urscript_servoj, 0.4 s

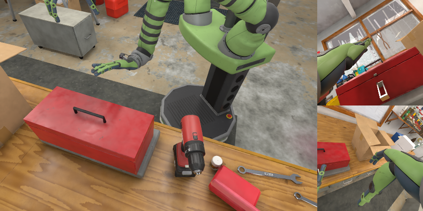R joints -34 39 -12 77 -37 42 43, 735 -8 381, 0 0 -100, 100 0 0, 118, tips 15 -28 141, 23 110 144, 6 110 144. L joints -29 64 -17 111 -123 92 167, 710 197 176, 68 52 -52, -41 -31 -86, 31, tips 63 -122 85, 27 -162 112, 4 -174 119. Torso joints 505. Camera 787 732 699, -32 -57 -76, -90 44 5
servoj([-0.5908, 0.6890, -0.2009, 1.3405, -0.6404, 0.7406, 0.7448]) # right
rq_move(0) # right
set_thumb([0.015, -0.028, 0.141]) # right
set_index([0.023, 0.110, 0.144]) # right
set_middle([0.006, 0.110, 0.144]) # right
servoj([-0.5080, 1.1189, -0.2975, 1.9303, -2.1478, 1.5992, 2.9113]) # left
rq_move(187) # left
set_thumb([0.063, -0.122, 0.085]) # left
set_index([0.027, -0.162, 0.112]) # left
set_middle([0.004, -0.174, 0.119]) # left
set_torso([0.505])

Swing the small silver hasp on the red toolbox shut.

servoj([-0.5109, 1.0999, -0.1844, 2.0295, -2.0879, 1.4967, 2.9122]) # left
rq_move(188) # left
set_thumb([0.062, -0.122, 0.085]) # left
set_index([0.028, -0.163, 0.112]) # left
set_middle([0.004, -0.173, 0.119]) # left
